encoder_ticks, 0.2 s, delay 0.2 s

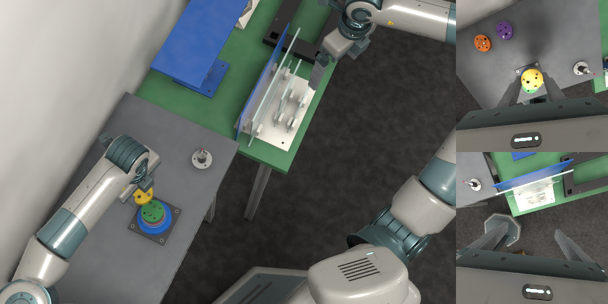R joints -11 128 26 109 -51 88 -149, 456 -416 301, 0 0 -100, 0 -100 0, 128. L joints 100 32 -86 108 -79 96 -92, 556 119 142, 1 0 -100, 20 -98 0, 57. Torso joints 655. Base. Camera 173 246 1373, 25 -28 -93, -65 -75 5
1922,3502,2349,3293,1465,3047,357,128,3190,2413,1068,3280,1145,3137,1005,57,655,0,0,2048

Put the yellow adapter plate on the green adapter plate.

1922,3503,2350,3291,1466,3049,356,128,3185,2434,1073,3367,1158,3128,1012,46,653,0,0,2048
